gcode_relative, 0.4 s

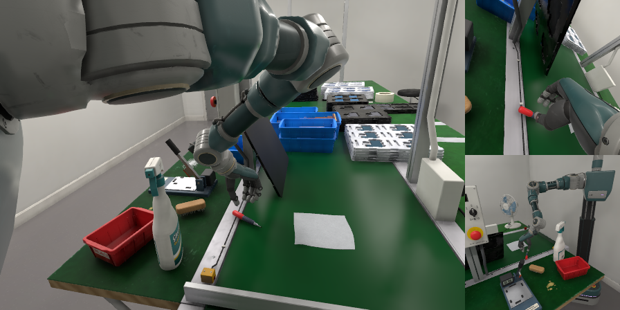R 460 -479 69, -1 0 -100, 19 -98 0, 20, tips 15 30 124, 21 64 126, 4 65 125, -13 65 122, -28 67 109. Camera -157 -122 485, 82 -45 -36, -51 -86 -7

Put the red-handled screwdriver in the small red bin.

G91 G1 X-3.8 Y-1.5 Z-32.7 A0.0 B0.2 C4.7 S28.8
M100 (thumb) 0.0 -2.9 -0.1
M100 (index) 0.0 3.0 -0.1
M100 (middle) 0.0 2.7 0.0
M100 (ring) 0.0 3.4 0.0
M100 (little) 0.0 2.7 0.0
